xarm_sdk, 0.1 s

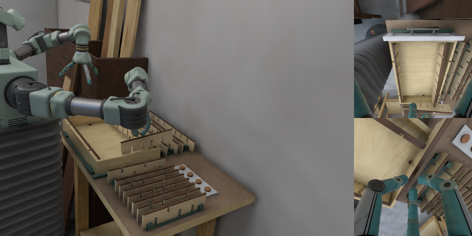R 435 -339 159, 5 -9 -99, -21 -97 7, 22, tips 0 -19 147, 16 9 146, -16 9 147. L 454 150 266, 1 0 -100, 95 30 1, 142, tips 0 109 127, 95 -55 129, -95 -55 129. Base. Camera -367 -1246 715, 70 61 -37, 68 -72 11
right.set_servo_cartesian([434.6, -338.9, 158.6, 175.8, -4.0, -11.9])
right.set_gripper_position(130)
right.move_thumb(0.0, -19.2, 146.8)
right.move_index(16.1, 9.5, 146.4)
right.move_middle(-16.0, 9.4, 146.8)
left.set_servo_cartesian([454.4, 149.9, 265.7, 179.7, 0.0, 107.3])
left.set_gripper_position(850)
left.move_thumb(0.0, 109.2, 127.0)
left.move_index(94.9, -54.9, 129.0)
left.move_middle(-94.9, -54.8, 129.0)
base.move(0.0, 0.0, 0.0)

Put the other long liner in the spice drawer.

right.set_servo_cartesian([464.7, -346.7, 159.1, 175.8, -4.2, -11.9])
right.move_thumb(0.0, -19.3, 146.8)
right.move_index(16.0, 9.3, 146.5)
right.move_middle(-16.2, 9.6, 146.8)
left.set_servo_cartesian([454.2, 149.9, 265.6, 179.7, 0.0, 107.3])
left.move_thumb(0.0, 109.3, 126.9)
left.move_index(95.7, -55.5, 128.0)
left.move_middle(-95.7, -55.4, 128.0)
base.move(0.0, 0.1, 0.0)
